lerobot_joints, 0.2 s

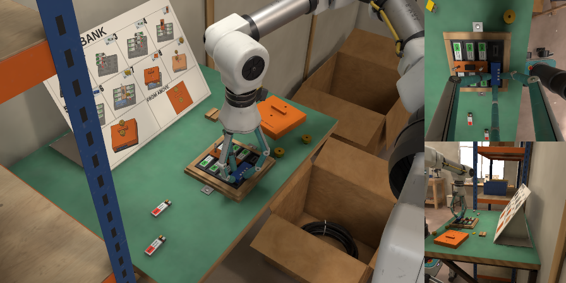R joints 122 54 -118 122 -81 77 98, 413 -176 885, 0 0 -100, -82 57 0, 22, tips 0 -17 199, 16 9 199, -16 8 199. Torso joints 272. Camera 94 429 1582, 40 -63 -66, -85 -53 -1
{"j1.pos": 121.7, "j2.pos": 54.0, "j3.pos": -118.0, "j4.pos": 121.5, "j5.pos": -80.7, "j6.pos": 76.9, "j7.pos": 97.8, "grip.pos": 13, "thumb_x.pos": 0.0, "thumb_y.pos": -16.6, "thumb_z.pos": 198.8, "index_x.pos": 15.9, "index_y.pos": 8.8, "index_z.pos": 198.8, "middle_x.pos": -15.6, "middle_y.pos": 8.3, "middle_z.pos": 198.7, "t1.pos": 272.2}

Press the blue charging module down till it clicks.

{"j1.pos": 121.6, "j2.pos": 53.9, "j3.pos": -118.0, "j4.pos": 121.6, "j5.pos": -80.8, "j6.pos": 76.8, "j7.pos": 98.0, "grip.pos": 4, "thumb_x.pos": 0.0, "thumb_y.pos": -7.7, "thumb_z.pos": 195.9, "index_x.pos": 4.1, "index_y.pos": -0.1, "index_z.pos": 194.1, "middle_x.pos": -3.6, "middle_y.pos": 1.5, "middle_z.pos": 194.0, "t1.pos": 272.2}
